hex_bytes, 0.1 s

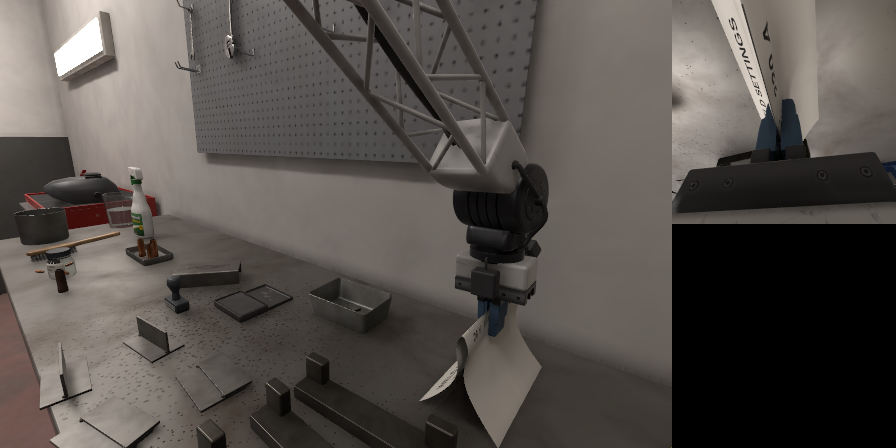R 232 262 443, 4 100 -4, 72 -6 -69, 2. Camera 1266, 0 24 97, 100 0 0

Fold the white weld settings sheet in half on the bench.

7FE7E07CF7267F87FDFFF
